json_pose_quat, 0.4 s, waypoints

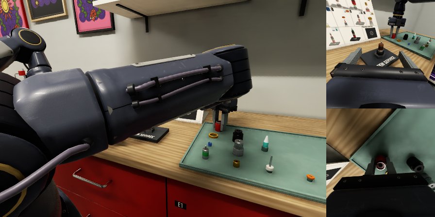R 662 -352 27, 0 0 -100, -60 -80 0, 29. L 502 -61 64, 73 -68 -9, -68 -73 0, 110. Base. Camera 16 -403 288, 87 40 -29, 41 -91 -3
{"right": {"position": [0.662, -0.352, 0.027], "rotation": [0.000, -0.948, 0.318, 0.001], "gripper": 0.029}, "left": {"position": [0.502, -0.061, 0.064], "rotation": [0.246, 0.688, -0.272, 0.626], "gripper": 0.110}, "base": [0.000, 0.000, 0.000]}

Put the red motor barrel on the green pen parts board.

{"right": {"position": [0.662, -0.350, 0.028], "gripper": 0.042}, "left": {"rotation": [0.246, 0.687, -0.272, 0.627]}}
